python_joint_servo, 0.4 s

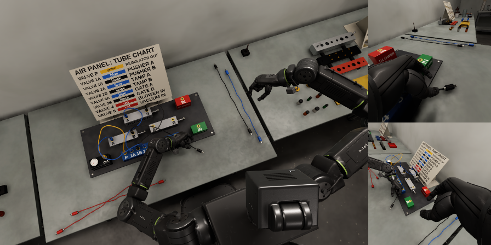R joints 125 77 -115 117 122 -56 6, 433 -220 380, -24 35 -91, 82 57 0, 15, tips 13 20 105, 13 58 105, 6 37 62, -8 34 55, -18 33 50. L joints 25 38 -49 95 88 -51 -11, 418 53 60, -42 -46 -78, -70 71 -4, 14, tips 12 -21 105, 13 -58 105, 6 -37 63, -9 -34 56, -18 -33 50. Torso joints 848. Base. Camera 133 183 1220, 33 -11 -94, -35 -94 -1
right.servo_j([2.186, 1.340, -2.003, 2.034, 2.133, -0.982, 0.112])
right.gripper.move(0.015)
right.move_thumb(0.013, 0.020, 0.105)
right.move_index(0.013, 0.058, 0.105)
right.move_middle(0.006, 0.037, 0.062)
right.move_ring(-0.008, 0.034, 0.055)
right.move_little(-0.018, 0.033, 0.050)
left.servo_j([0.436, 0.657, -0.856, 1.651, 1.531, -0.889, -0.183])
left.gripper.move(0.014)
left.move_thumb(0.012, -0.021, 0.105)
left.move_index(0.013, -0.058, 0.105)
left.move_middle(0.006, -0.037, 0.063)
left.move_ring(-0.009, -0.034, 0.056)
left.move_little(-0.018, -0.033, 0.050)
torso.move(0.848)
base.move(0.000, 0.000, 0.000)

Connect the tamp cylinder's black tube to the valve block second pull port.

right.gripper.move(0.014)
right.move_thumb(0.013, 0.021, 0.105)
right.move_middle(0.005, 0.037, 0.062)
left.servo_j([0.374, 0.617, -0.868, 1.632, 1.549, -0.846, -0.204])
left.gripper.move(0.013)
left.move_thumb(0.012, -0.022, 0.105)
left.move_index(0.013, -0.057, 0.105)
left.move_ring(-0.009, -0.034, 0.055)
